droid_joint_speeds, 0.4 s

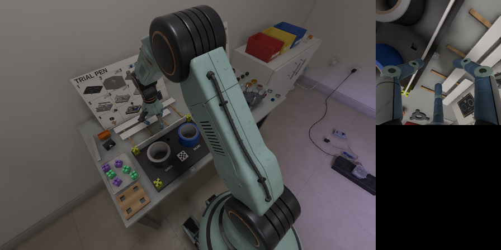R joints 2 32 97 -1 44 -1, 500 -18 100, -2 -1 -100, 100 1 -2, 67, tips 0 -42 147, 36 21 147, -36 21 146. Torso joints 270. Base. Camera 30 163 711, 47 -38 -80, -63 -78 0

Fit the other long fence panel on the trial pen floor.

[0.04, 0.48, -0.82, 0.05, 0.30, -0.05, 0.52, 0.000, 0.000, 0.000, 0.000, 0.000, 0.000, 0.000, 0.000, 0.000, 0.000, 0.000, 0.000, 0.000]
